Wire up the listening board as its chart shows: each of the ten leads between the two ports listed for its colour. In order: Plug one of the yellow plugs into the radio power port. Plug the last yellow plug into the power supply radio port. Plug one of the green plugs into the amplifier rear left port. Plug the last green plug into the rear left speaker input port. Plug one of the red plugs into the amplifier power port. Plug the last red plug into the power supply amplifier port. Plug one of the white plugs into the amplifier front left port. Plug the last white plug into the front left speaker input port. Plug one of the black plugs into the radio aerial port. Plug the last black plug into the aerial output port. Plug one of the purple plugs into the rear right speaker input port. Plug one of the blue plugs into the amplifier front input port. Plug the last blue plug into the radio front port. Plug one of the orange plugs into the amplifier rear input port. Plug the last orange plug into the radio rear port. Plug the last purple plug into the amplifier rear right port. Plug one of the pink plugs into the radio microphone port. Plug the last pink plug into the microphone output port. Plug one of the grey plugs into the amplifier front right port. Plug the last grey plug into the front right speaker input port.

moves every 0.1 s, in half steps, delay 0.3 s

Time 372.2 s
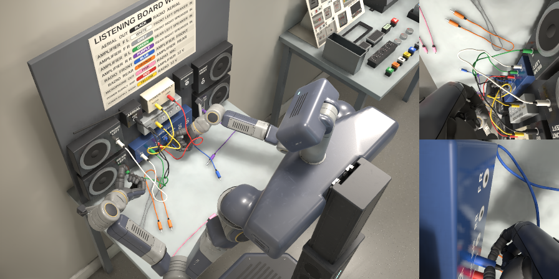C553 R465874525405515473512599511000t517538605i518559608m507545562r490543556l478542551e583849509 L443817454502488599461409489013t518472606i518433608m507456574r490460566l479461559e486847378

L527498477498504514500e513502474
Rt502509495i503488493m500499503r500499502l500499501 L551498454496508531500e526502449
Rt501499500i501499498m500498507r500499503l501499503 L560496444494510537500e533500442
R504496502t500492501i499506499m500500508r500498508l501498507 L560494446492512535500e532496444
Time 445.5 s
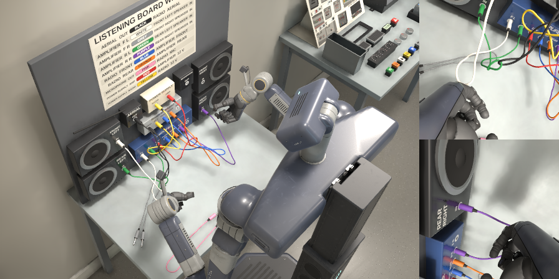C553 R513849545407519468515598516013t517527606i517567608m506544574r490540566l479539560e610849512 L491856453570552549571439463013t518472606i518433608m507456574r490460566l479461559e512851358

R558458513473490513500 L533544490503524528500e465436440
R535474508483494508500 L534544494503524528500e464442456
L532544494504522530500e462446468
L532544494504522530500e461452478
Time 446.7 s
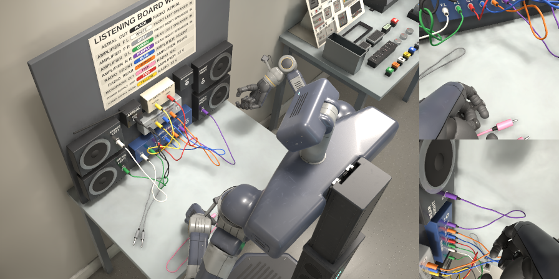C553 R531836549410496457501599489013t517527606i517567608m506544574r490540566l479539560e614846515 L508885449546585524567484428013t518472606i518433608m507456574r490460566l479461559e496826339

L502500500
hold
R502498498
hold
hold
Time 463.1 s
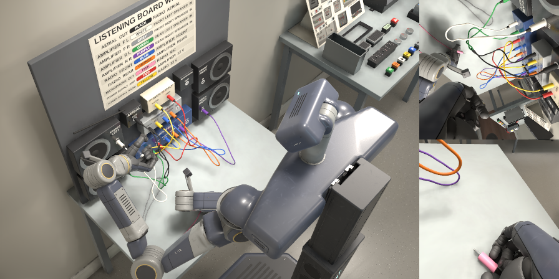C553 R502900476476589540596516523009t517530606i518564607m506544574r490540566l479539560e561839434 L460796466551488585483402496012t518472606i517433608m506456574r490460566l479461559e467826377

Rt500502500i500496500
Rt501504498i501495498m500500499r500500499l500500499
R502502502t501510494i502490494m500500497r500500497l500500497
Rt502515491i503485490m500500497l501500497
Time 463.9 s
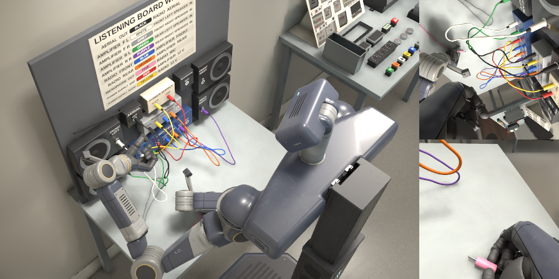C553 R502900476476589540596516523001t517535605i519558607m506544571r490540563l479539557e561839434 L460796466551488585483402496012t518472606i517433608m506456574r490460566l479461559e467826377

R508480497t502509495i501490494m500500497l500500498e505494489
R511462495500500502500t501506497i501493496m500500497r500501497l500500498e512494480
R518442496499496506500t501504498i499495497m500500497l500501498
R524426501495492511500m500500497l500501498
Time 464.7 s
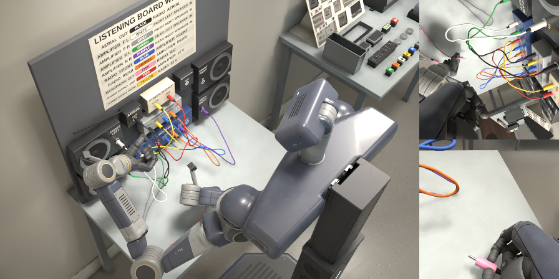C553 R505886475469588536594522526001t518535605i518558607m506544563r491541557l479541552e571841428 L460796466551487585482402496012t518472606i517433608m506456574r490460566l479461559e467826377

R534406530491484525500t502512494i503488493r500502499e517502492
R533408540491484523500t502513492i503487491
R530414553493484523500i503486491
R526422565493486523500t502516491i503484490
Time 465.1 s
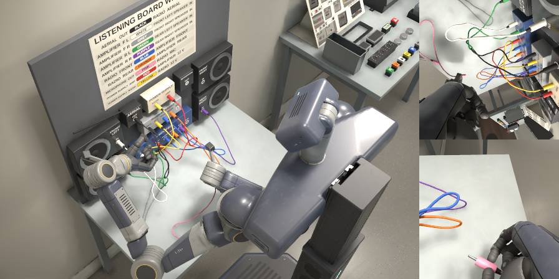C553 R512864478449583525584541535001t517535605i518558607m506545563r490542556l478542551e578843426 L460796466551488585483402496012t518472606i517433608m506456574r490460566l479461559e467826377

R517432576491486525500e436464500
R508442584491484525500e412432488
R495458591491484523500e393412499
R477476593493484523500e395422531
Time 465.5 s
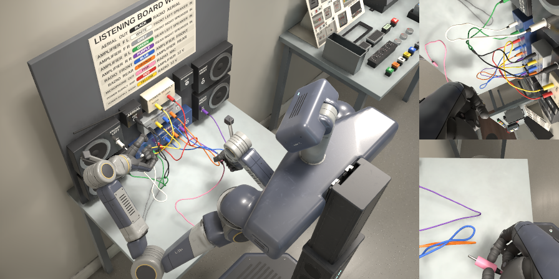C553 R516848488435575514573556540001t518535605i519557607m506545563r490543556l478542551e574842428 L460796466551488585482402496012t518472606i517433608m506456574r490460566l479461559e467826377

R459494592493484525500e411450561
R444508585491484525500
R435516576491484525500
R426518569493484525500
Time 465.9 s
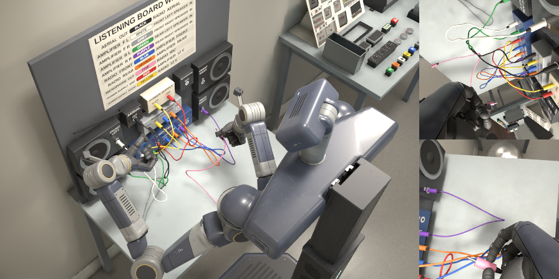C553 R514838507422562499556571543001t517535605i520557608m506545563r490543556l478542551e552826429 L460796466551487585482402496012t518472606i517433608m506456574r490460566l479461559e467826377

R421520560492486521500
R421520550492490517500
R430518539
R447512527498498504500
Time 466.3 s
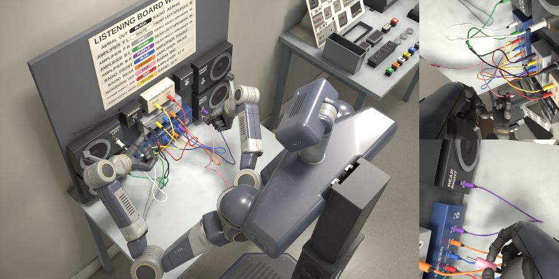C553 R499840524413546485536582544001t517535606i520557608m506545563r490543556l478542551e539821445 L460797467551488585483402496012t518472606i517433608m506456574r490460566l479461559e467826377

R471506510
Rt503516492
Rt503511495i502488493m500500499
Rt502507497i500492495l500501499
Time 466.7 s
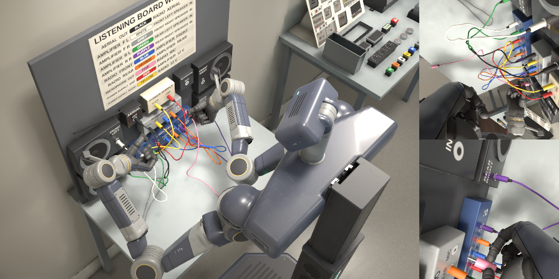C553 R484843533410539479527586542001t517535606i520557608m506545563r490543556l478542551e534818456 L460797466551488585483402496012t518472606i517433608m506456574r490460566l479461559e467826376

Ri502492496
hold
hold
R504500500
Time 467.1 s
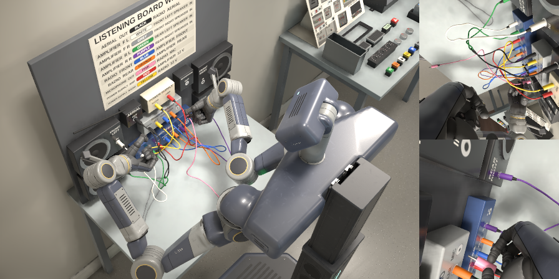C553 R483843533410538479527586542001t518535606i518557608m506545562r490543556l478542551e534818456 L460796466551488585483402496012t518472606i517433608m506456574r490460566l479461559e467826376

hold
hold
R502502502489492495500
R503502506481482490500
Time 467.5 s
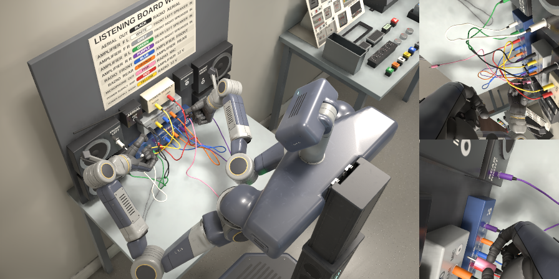C553 R483843533410538479527586542001t518535606i519557608m506545562r490544556l478542550e534818456 L460796466551488585482402496012t518472606i517433608m506456574r490460566l479461559e467826376

R503502508476478489500
R505502505477478491500
R504500503485486494500
hold
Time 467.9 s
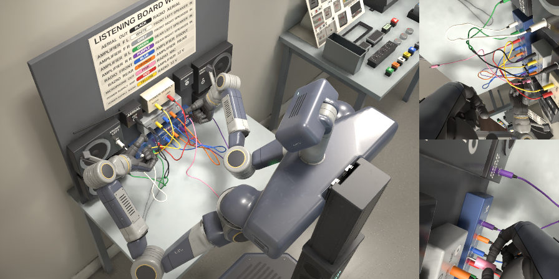C553 R483844533414540468528589537001t518535606i519557608m506545562r490544556l478542550e532816461 L460796466551488585483402496012t518472606i517433608m506456574r490460566l479461559e467826376

hold
hold
hold
hold
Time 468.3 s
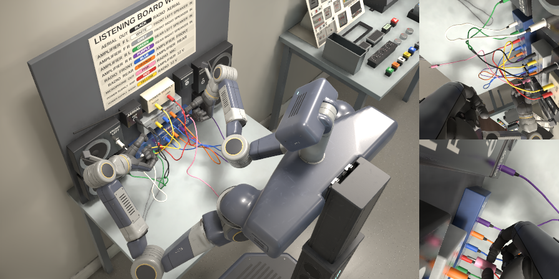C553 R483844533419540457529591531001t518535606i519557608m506545562r490544556l478542550e530813470 L460796466551488585483402496012t518472606i517433608m506456574r490460566l479461559e467826376

R504498502
hold
hold
hold
R498498504500498500500
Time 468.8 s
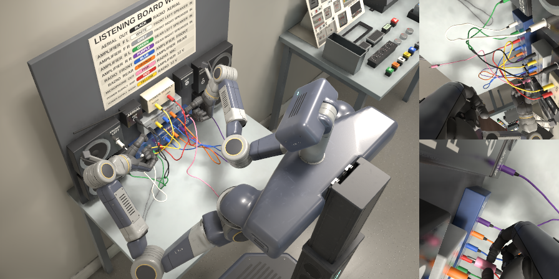C553 R484844533419540458529591531001t518535606i519557608m506545562r490544556l478542550e530813470 L460797466551488585482402496012t518472606i517433608m506456574r490460566l479461559e467826376

R493496509498496502500
R491498511
R491500511
R493498511
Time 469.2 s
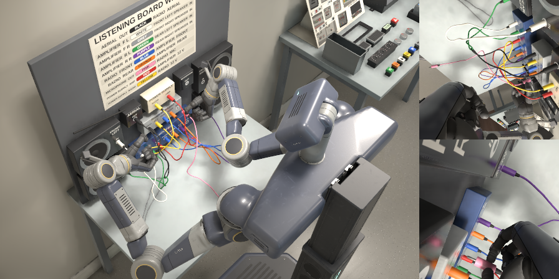C553 R483844534419540457529591531001t518535606i519557608m506545562r490544556l478542550e530813471 L460796466551488585483402496012t518472606i517433608m506456574r490460566l479461559e467826376

R493498509i501492495m500500501l500499501
R493498509t503507498
R495498509
R493496511500500500500t502509496i501490493
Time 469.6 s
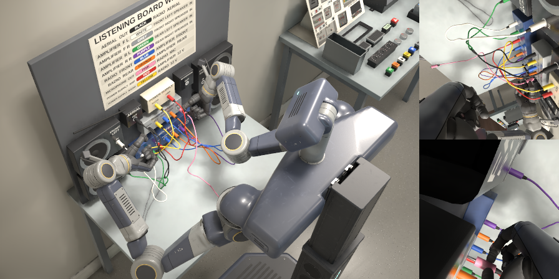C553 R480844536419539456528591531001t518535606i519557608m506545562r490544556l478542550e530811474 L460796466551488585483402496012t518472606i517433608m506456574r490460566l479461559e467826376

R490494513t502511495i501489493 L502500502
R490496513t503513493i503488492
R490496513t503515492i503486491
R488494514t504516491i504485490e497486512
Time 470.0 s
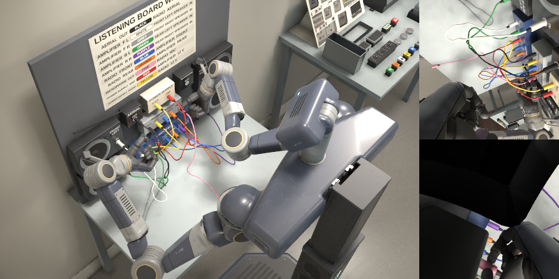C553 R479843538420540456528591530001t518534607i518557607m506545563r490544556l478542551e530811476 L460796466551488585483402496012t518472606i517433608m506456574r490460566l479461559e467826376

R488494516t504517490i504484489
hold
hold
hold
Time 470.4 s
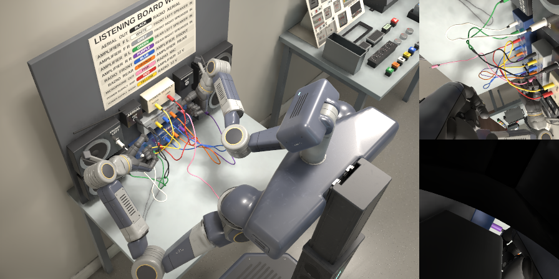C553 R477843539420540455528591530001t517535607i518558608m506545563r490544556l478542551e530809478 L461796466551488585483402496012t518472606i517433608m506456574r490460566l479461559e467826377

hold
hold
hold
hold
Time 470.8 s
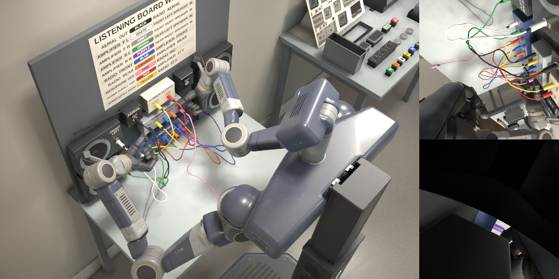C553 R477843539420540455528591530001t517535606i518558608m506545563r490544556l478542551e529809478 L460797466551488585483402496012t518472606i517433608m506456574r490460566l479461559e467826377

hold
R500494500t503511494i502488493
R503492496t501503499i501497499
Rt500499500i500501500
R503494496t500497500i500502500
Rt500495501i500503499
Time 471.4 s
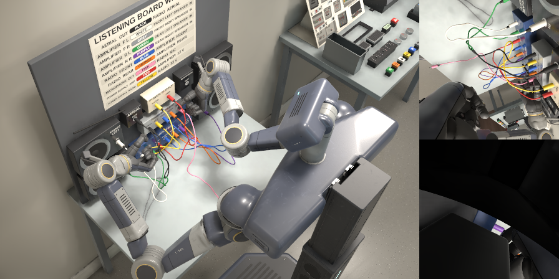C553 R477843539419540456528591530001t517535606i518558608m506545563r490544556l478542551e529809478 L460797467551488585483402496012t518472606i517433608m506456574r490460566l479461559e467826377

R504498498t500497500
hold
hold
R505500495502512504500
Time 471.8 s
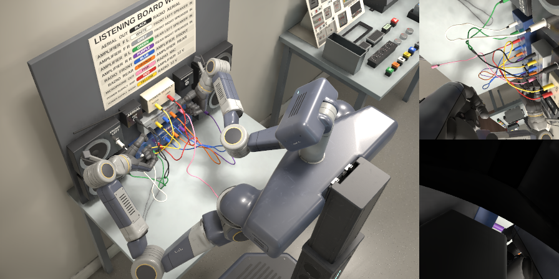C553 R477843539419539456528591531006t517532607i518562608m506545563r490544556l478542551e529809477 L460797466551488585483402496012t518472606i517433608m506456574r490460566l479461559e467826376

R509502489505526507500
R510502483507530509500
R510500485507528509500
R509500491505518505500i500499500
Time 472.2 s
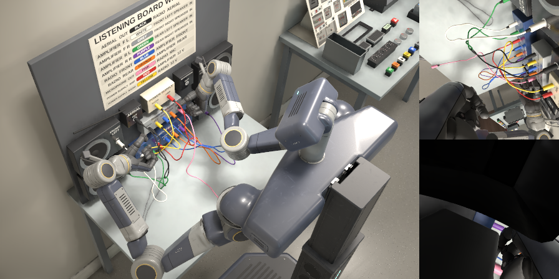C553 R477843539416538461528591530007t517532606i518562608m506545563r490544556l478542551e529809475 L460797467551488585482402496012t518472606i517433608m506456574r490460566l479461559e467826376

hold
hold
R502500502
Rt500504500m500499512r500497510l501497509
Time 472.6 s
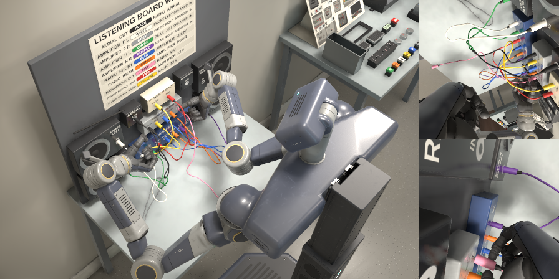C553 R478843536409535477528591529007t517532606i518562608m506545563r490544556l478542551e531813464 L460797466551487585483402496012t518472606i517433608m506456574r490460566l479461559e467826376

Rt501505500
Rr500498508
Rt500502500m500500502
hold
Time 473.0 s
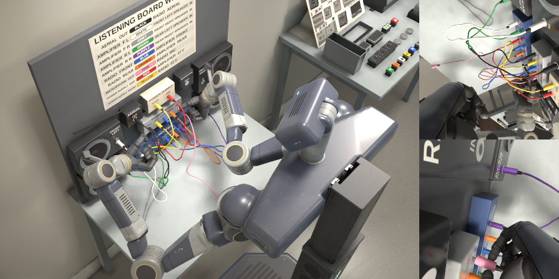C553 R478843537409535477528591529004t517534606i518561608m506543570r490541561l478539556e531813464 L460797466551488585483402496012t518472606i517433608m506456574r490460566l479461559e467826376

Rt500500498i500496498
Rt501507495i502490495m500500497r500500497l501501498
Rt502513492i503485492
Rt502514492i503486492m500500497r500500497l501501497
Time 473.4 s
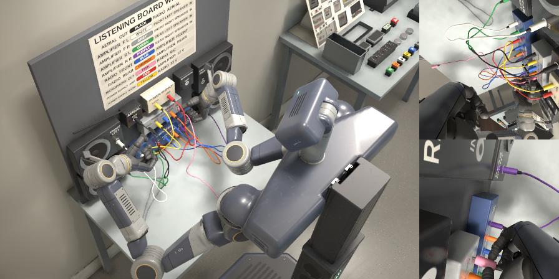C553 R478843537409535477528591529001t518536606i518562608m506543574r490540566l478539560e531813464 L460797466551488585483402496012t518472606i517433608m506456574r490460566l479461559e467826376

R502498500500500502500t501515492i502485492m500500497r500500497
Ri503484491m500500497l501500498
R504498500t502515491m500500497r500500497l500500498
Rm500500497l500500498
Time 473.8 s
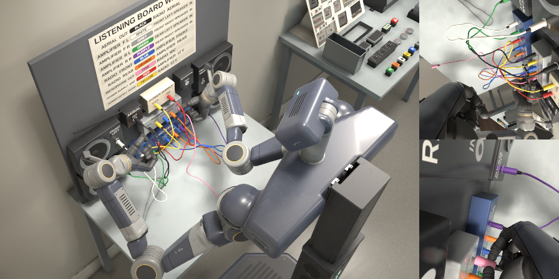C553 R478843537409535477528592529000t518537605i518560607m506543570r490540562l479540557e531813464 L460797466551488585483402496012t518472606i517433608m506456574r490460566l479461559e467826376

Rm500500497r500501497l500500498
hold
R502498500m500500497r500501498l500501498
R500498502
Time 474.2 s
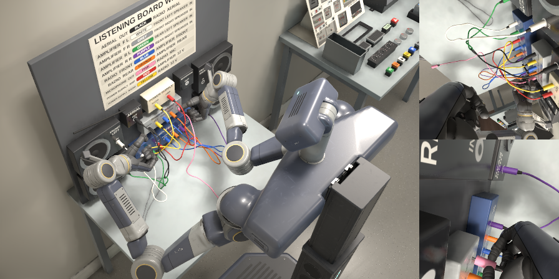C553 R478843537409535477528592529000t518537606i518559608m506543566r490540559l479540554e531813463 L460797467551488585483402496012t518472606i517433608m506456574r490460566l479461559e467826376

R497496506
R495494509m500502499r500501499l500501499
R493492509
R491492511
R489492511t503514492i504483490r499501499
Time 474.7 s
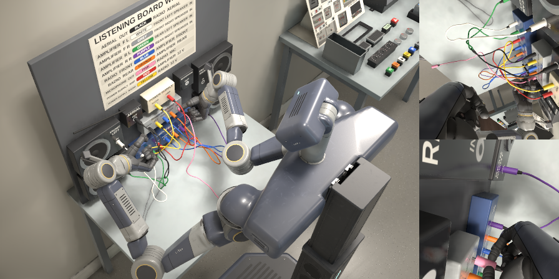C553 R478843537409535477528592529000t517537605i518560608m506543563r490541557l478541552e531813464 L460796466551488585483402496012t518472606i517433608m506456574r490460566l479461559e467826376

hold
R491492509
hold
hold
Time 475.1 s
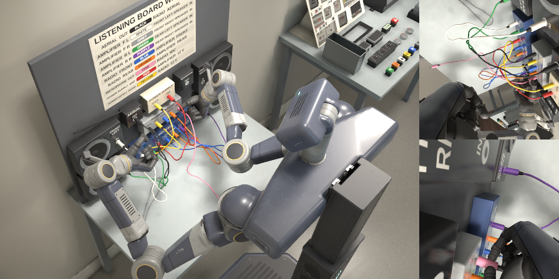C553 R478843538409536477529592528000t516538605i518560608m506545563r490542556l478542552e530812465 L461796466551488585483402496012t518472606i517433608m506456574r490460566l479461559e467826377

R498492502t503510495i503487493
R504494498t501503498i501496498
R503494496t500499500i500501500
Rt499497501i499502500
Ri499502500
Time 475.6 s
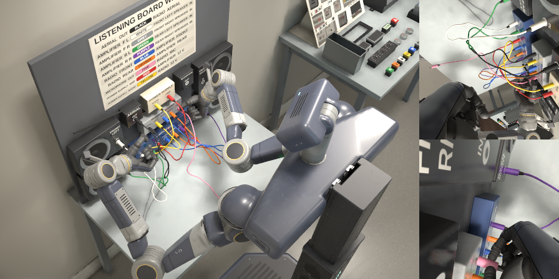C553 R478843538409535477529592528000t516538605i518560608m506545563r490543556l478542551e530812465 L460796466551488585483402496012t518472606i517433608m506456574r490460566l479461559e467826377

Rt499498500
Rt500499499
R504500498i500499499
R507502495
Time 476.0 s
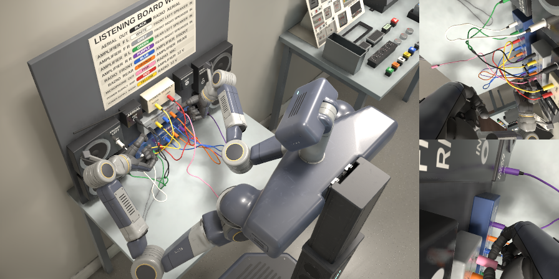C553 R478842538409535477528592529004t516536606i518563609m506545563r490543556l478542551e531813464 L460797467551488585483402496012t518472606i517433608m506456574r490460566l479461559e467826377

R509504493i500498499
R507504495
R506502497
hold
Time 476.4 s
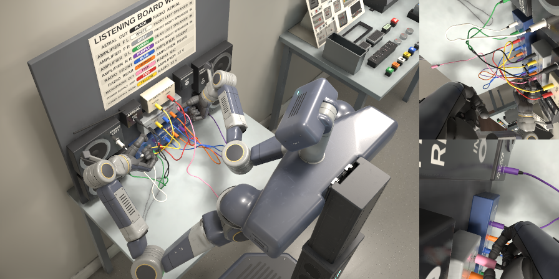C553 R478843537409535477528592529005t516535605i518563608m506545563r490543556l478542551e531813464 L460797467551488585482402496012t518472606i517433608m506456574r490460566l479461559e467826376

hold
Rt502502502i501495500m500498512r500497510l501497508
Rt502503502
Ri500501500
Rt501501498i501497497m500500502
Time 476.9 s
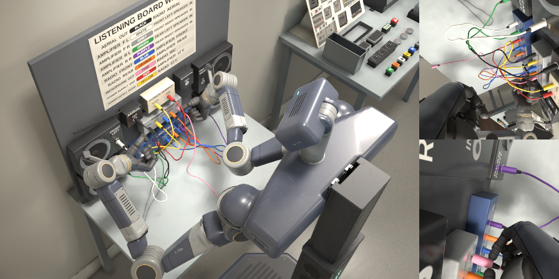C553 R479843536409535477528592529004t516535605i518562608m506545563r490543556l478542551e531813463 L460797466551488585483402496012t518472606i517433608m506456574r490460566l479461559e467826376

Rt501507494i502490494m500500497r500501498l500501498
Rt502513491i503484491r500500497l501500497
Rt502515491i503484491m500500497l501501497
Rm500500497r500500497l501501497
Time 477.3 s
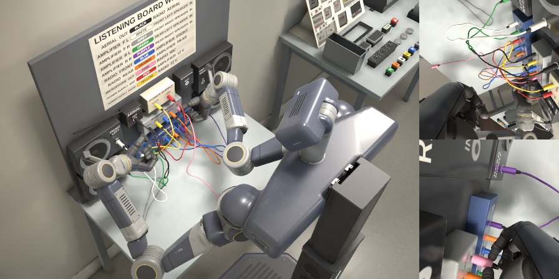C553 R479843536409535477528592529001t518536606i518561608m506543574r490540566l479539559e531813463 L460797466551488585483402496012t518472606i517433608m506456574r490460566l479461559e467826376

Rm500500497
Rm500500497r500500497l500500498
Rm500500497r500501497l500500498
hold
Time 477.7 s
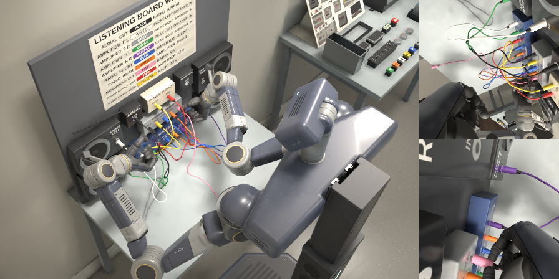C553 R479843536409535477528592529000t518537605i518559607m507543570r490540562l479540556e531813463 L460797466551488585482402496012t518472606i517433608m506456574r490460566l479461559e467826376

Rm500500497r500501497l500501498
R504496500
hold
Rm500501498r500501499l500501499
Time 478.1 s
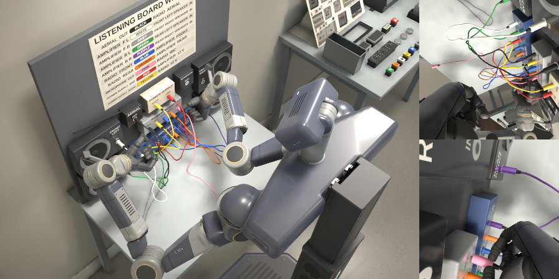C553 R479843536409535477528592529000t518537605i518559607m507543566r490541559l479540553e531813463 L460797466551488585483402496012t518472606i517433608m506456574r490460566l479461559e467826376

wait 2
R500498502m500501500r500502499
R498496504
R497492506
R497490508
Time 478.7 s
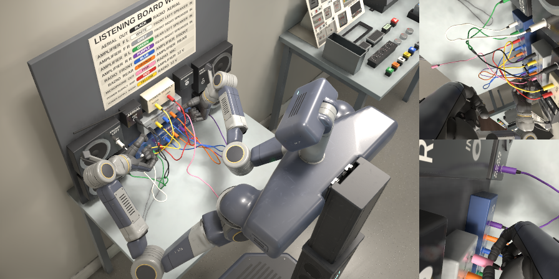C553 R479843536409535477528592529000t518537605i518559607m507544563r490542556l478542551e531813463 L460797467551488585482402496012t518472606i517433608m506456574r490460566l479461559e467826376

R497490510
R497490512
R497490512
R495490511
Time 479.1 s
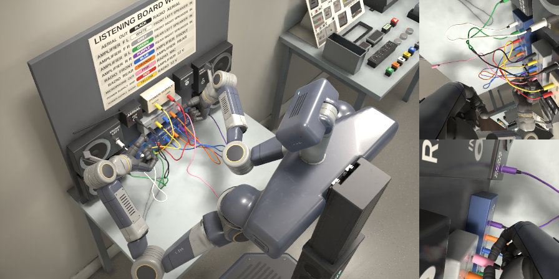C553 R478843536409535477528592528000t517538604i518560608m507545563r490543556l478542551e531813464 L460797466551488585483402496012t518472606i517433608m506456574r490460566l479461559e467826376

R491492509
R487494508
R487494508t504513493
hold
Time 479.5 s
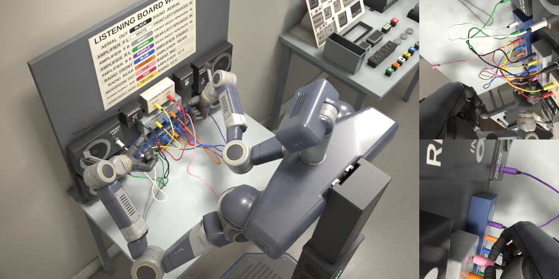C553 R478843537409536477529592528000t516538604i518560608m507545563r490543556l478542551e531813465 L460796466551488585483402496012t518472606i517433608m506456574r490460566l479461559e467826376

R489494511
R490492515
hold
R490492515
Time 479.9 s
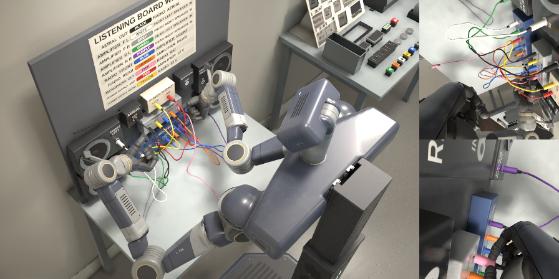C553 R478843537409536477529592528000t516538604i518560608m507545563r490543556l478542551e531813465 L461796466551488585483402496012t518472606i517433608m506456574r490460566l479461559e467826377

hold
hold
hold
hold
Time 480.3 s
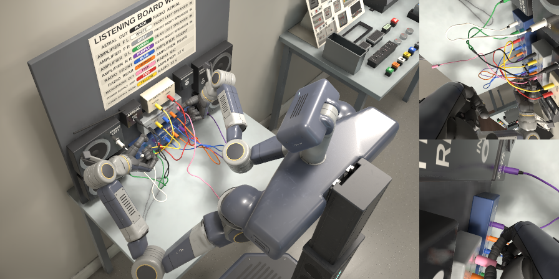C553 R477843538409535477529592528000t516538604i518560608m507545563r490543556l478542551e530813466 L460797466551488585483402496012t518472606i517433608m506456574r490460566l479461559e467826377

R498492504
R502494500
R506496497
R507496495e499496494
hold
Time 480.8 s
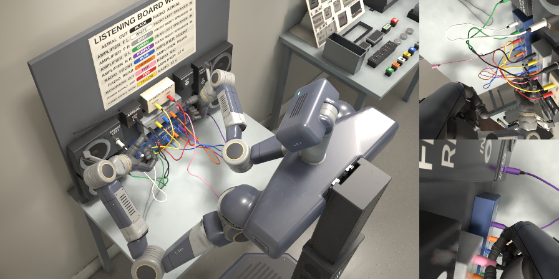C553 R477843538409535477529592528000t516538604i518560608m507545563r490543556l478542551e530813465 L460797466551488585483402496012t518472606i517433608m506456574r490460566l479461559e467826377

Rt502514492
R506496497
hold
Rt501510494i503487493
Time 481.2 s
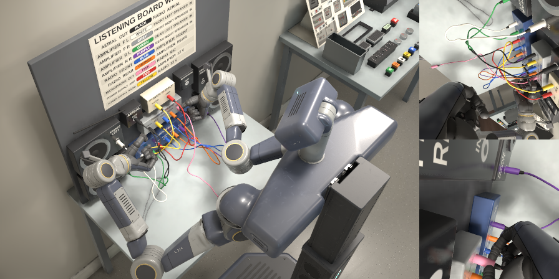C553 R477843537409535477528592529000t518538605i518560608m507545563r490543556l478542551e531812464 L460797467551488585482402496012t518472606i517433608m506456574r490460566l479461559e467826376

Rt500504498i501495498
Rt500499500i499500500
R504496498t499497500i498501499
Rt500496500i499502499
Rt500496500i500503499
